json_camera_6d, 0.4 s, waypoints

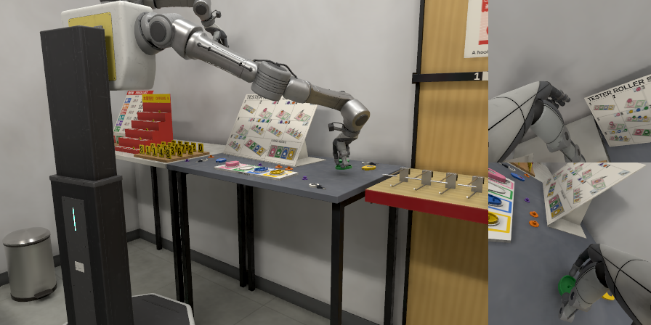R 367 13 1496, 3 98 19, -8 -19 98, 23, tips 15 23 123, 18 74 124, 7 49 68, -11 47 60. L -116 -526 1894, 2 98 19, -51 18 -84, 104, tips 9 10 133, 25 -112 135, 7 -113 135, -11 -113 131. Base. Camera 1196, -3 -98 -19
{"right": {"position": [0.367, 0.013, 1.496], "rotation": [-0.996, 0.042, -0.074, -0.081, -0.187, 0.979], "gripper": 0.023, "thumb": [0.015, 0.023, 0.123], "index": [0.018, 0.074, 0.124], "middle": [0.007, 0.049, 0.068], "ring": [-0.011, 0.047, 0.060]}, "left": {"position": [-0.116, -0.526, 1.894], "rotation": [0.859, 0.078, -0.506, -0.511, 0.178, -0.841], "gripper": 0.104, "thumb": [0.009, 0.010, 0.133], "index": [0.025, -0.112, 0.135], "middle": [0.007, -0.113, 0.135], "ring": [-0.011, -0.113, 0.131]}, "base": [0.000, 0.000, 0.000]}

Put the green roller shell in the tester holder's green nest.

{"right": {"position": [0.235, -0.022, 1.527], "rotation": [-0.943, 0.091, -0.321, -0.332, -0.174, 0.927], "gripper": 0.007, "thumb": [0.017, 0.037, 0.119], "index": [0.019, 0.061, 0.118], "middle": [0.007, 0.049, 0.068], "ring": [-0.011, 0.047, 0.060]}, "left": {"position": [-0.116, -0.526, 1.894], "rotation": [0.859, 0.077, -0.506, -0.511, 0.178, -0.841], "gripper": 0.104, "thumb": [0.009, 0.010, 0.133], "index": [0.025, -0.112, 0.135], "middle": [0.007, -0.113, 0.135], "ring": [-0.011, -0.113, 0.131]}, "base": [0.000, 0.000, 0.000]}
